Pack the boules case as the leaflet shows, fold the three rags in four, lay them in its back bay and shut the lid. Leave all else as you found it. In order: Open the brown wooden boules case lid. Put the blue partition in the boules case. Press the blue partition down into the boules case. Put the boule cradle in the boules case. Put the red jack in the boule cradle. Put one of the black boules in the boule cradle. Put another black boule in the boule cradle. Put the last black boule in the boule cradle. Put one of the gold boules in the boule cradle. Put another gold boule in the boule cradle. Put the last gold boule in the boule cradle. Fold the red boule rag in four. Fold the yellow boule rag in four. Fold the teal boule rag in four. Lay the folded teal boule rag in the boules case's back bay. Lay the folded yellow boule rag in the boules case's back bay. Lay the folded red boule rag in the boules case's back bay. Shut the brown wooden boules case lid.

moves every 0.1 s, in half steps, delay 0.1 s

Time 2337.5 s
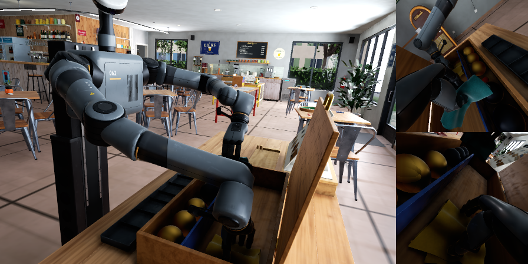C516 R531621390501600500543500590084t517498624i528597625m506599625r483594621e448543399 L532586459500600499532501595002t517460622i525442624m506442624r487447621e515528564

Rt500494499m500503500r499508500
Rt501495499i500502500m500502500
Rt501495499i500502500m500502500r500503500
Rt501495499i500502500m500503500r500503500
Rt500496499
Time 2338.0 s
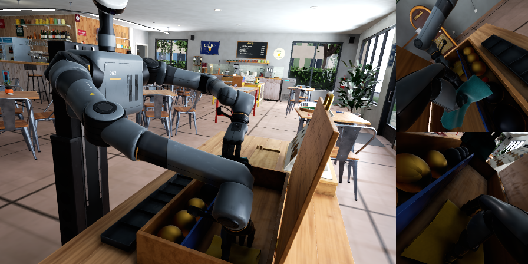C516 R531622390501600500543499590096t517489622i529603624m506603625r482603621e448543399 L532586459500600499532501595002t517460622i525442624m506442624r487447621e515528564

Rt500497499
hold
Rt500499500
Rt500502501
Ri500502499
hold
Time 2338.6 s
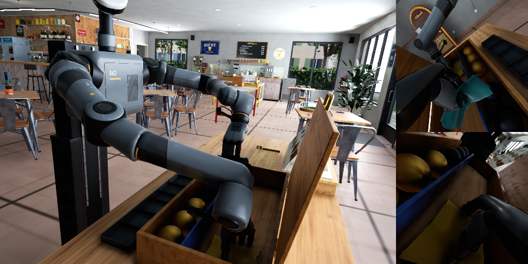C516 R531622390501600500543499590096t517488622i529602625m506605625r482605621e448543399 L532586459500600499532501595002t517460622i525442624m506442624r487447621e515528564

hold
hold
Rt500501501
R501500502
hold
hold
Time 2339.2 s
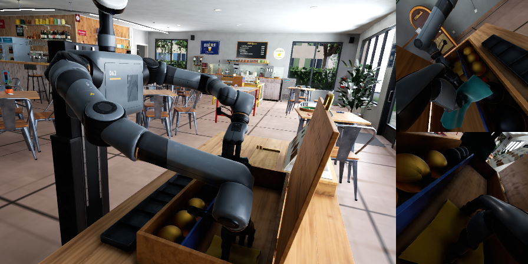C516 R531622390501600500543499590096t517489622i528600625m506605625r482605621e448543399 L532586459500600499532501595002t517460622i525442624m506442624r487447621e515528564

hold
R500496500
R500490500
R500484500i500504499
R500480500i500503499m500499500r500499500
R501478502
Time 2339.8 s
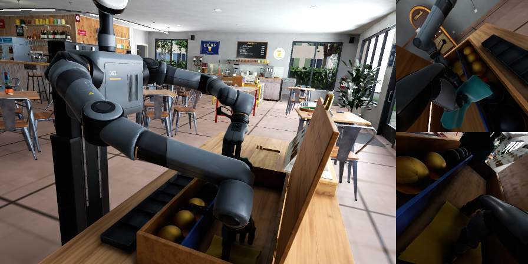C516 R531619390501600500543499590096t517489622i529602625m506605625r482604621e447542397 L532586459500600499532501595002t517460622i525442624m506442624r487447621e515528564

R499476503t500501501
R498476501
R500476500m500499500
R501476497e497484491
R500478500
